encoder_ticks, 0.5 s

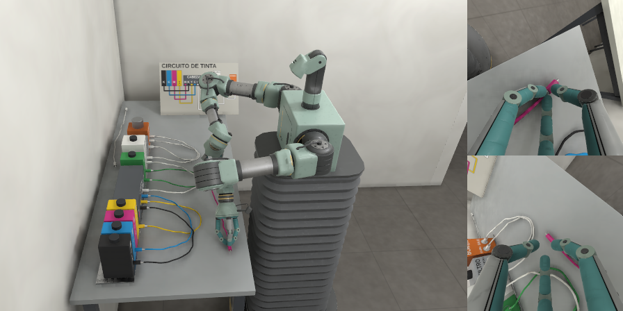R joints 91 31 -124 130 117 -133 49, 374 -288 94, 14 -63 -76, -17 74 -65, 23, tips 0 -19 146, 17 10 147, -17 10 146. L joints 88 10 -133 118 118 -109 59, 327 207 26, -4 64 -77, -5 76 64, 8, tips 0 20 147, 9 -1 144, -8 -1 144. Torso joints 431. Base. Camera 470 1318 1181, -11 -82 -56, -99 10 4
3084,2405,642,3527,3378,540,2608,23,0,-19,146,17,10,147,-17,10,146,3053,2165,532,3386,3391,811,2718,8,0,20,147,9,-1,144,-8,-1,144,431,0,0,2048

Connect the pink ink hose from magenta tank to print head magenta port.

3038,2375,646,3493,3350,546,2613,24,0,-20,146,18,10,147,-17,10,146,3053,2187,520,3410,3367,807,2719,5,0,20,146,-5,1,137,6,1,137,431,0,0,2048
